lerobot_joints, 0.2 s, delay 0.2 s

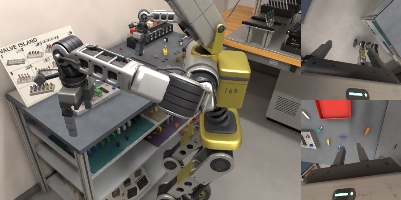R joints 83 90 -80 102 -82 85 32, 378 -445 125, 11 16 -98, -33 -92 -19, 36. L joints -14 124 28 95 124 -97 20, 385 383 317, 0 0 -100, 0 -100 0, 110. Torso joints 381. Base. Camera 103 933 805, 12 -80 -59, -99 -15 1
{"right_j1.pos": 82.8, "right_j2.pos": 90.1, "right_j3.pos": -79.9, "right_j4.pos": 102.2, "right_j5.pos": -81.6, "right_j6.pos": 84.8, "right_j7.pos": 32.1, "right_grip.pos": 33, "left_j1.pos": -14.4, "left_j2.pos": 124.3, "left_j3.pos": 28.5, "left_j4.pos": 94.6, "left_j5.pos": 124.1, "left_j6.pos": -96.7, "left_j7.pos": 19.7, "left_grip.pos": 100, "t1.pos": 381.0, "forward.pos": 0.0, "left.pos": 0.0, "turn_left.pos": 0.0}

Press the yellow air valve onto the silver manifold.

{"right_j1.pos": 82.5, "right_j2.pos": 98.5, "right_j3.pos": -80.7, "right_j4.pos": 94.0, "right_j5.pos": -82.8, "right_j6.pos": 88.4, "right_j7.pos": 39.3, "right_grip.pos": 33, "left_j1.pos": -14.4, "left_j2.pos": 124.6, "left_j3.pos": 28.6, "left_j4.pos": 94.2, "left_j5.pos": 124.3, "left_j6.pos": -97.1, "left_j7.pos": 19.6, "left_grip.pos": 100, "t1.pos": 378.0, "forward.pos": 0.0, "left.pos": 0.0, "turn_left.pos": 0.0}
